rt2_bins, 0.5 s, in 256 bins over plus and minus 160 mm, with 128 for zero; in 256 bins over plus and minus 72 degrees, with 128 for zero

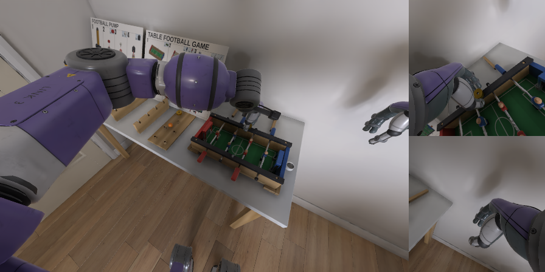R 541 -393 931, 0 0 -100, 96 -27 0, 34, tips 15 22 124, 23 72 126, 6 72 126, -10 40 66. L 558 -56 863, -1 0 -100, -93 37 1, 27, tips 15 -26 124, 24 -68 125, 5 -69 125, -10 -40 61. Base. Head 14 52. Camera 179 19 1236, 60 15 -78, 25 -97 0

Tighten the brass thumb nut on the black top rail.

0 128 128 128 128 128 128 164 128 128 128 128 128 128 128 128 128 128 128 128 128 129 128 127 128 225 179 128 128 128 127 127 128 129 128 128 128 128 131 128 128 128 128 128
